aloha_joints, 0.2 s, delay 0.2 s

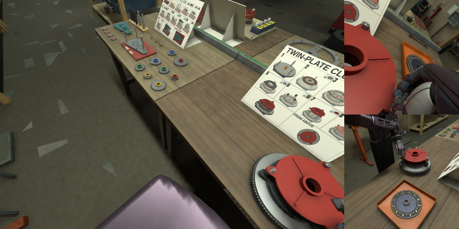R joints 110 63 -135 139 40 -81 118, 398 -248 976, -1 1 -100, 85 -53 -1, 11, tips 14 27 104, 20 50 105, 5 51 105, -8 36 47, -18 35 43. Torso joints 721. Base. Head 50 55. Camera 98 54 1432, 37 44 -82, 77 -64 0
[1.928, 1.104, -2.357, 2.431, 0.700, -1.406, 2.060, 0.13, 0.014, 0.027, 0.104, 0.020, 0.050, 0.105, 0.005, 0.051, 0.105, -0.008, 0.036, 0.047, -0.018, 0.035, 0.043, 0.721, 0.000, 0.000, 0.000, 0.872, 0.958]

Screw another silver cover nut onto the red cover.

[1.927, 1.105, -2.356, 2.431, 0.702, -1.405, 2.056, 0.35, 0.013, 0.019, 0.104, 0.020, 0.061, 0.105, 0.005, 0.060, 0.105, -0.008, 0.036, 0.049, -0.018, 0.034, 0.045, 0.721, 0.000, 0.000, 0.000, 0.872, 0.958]
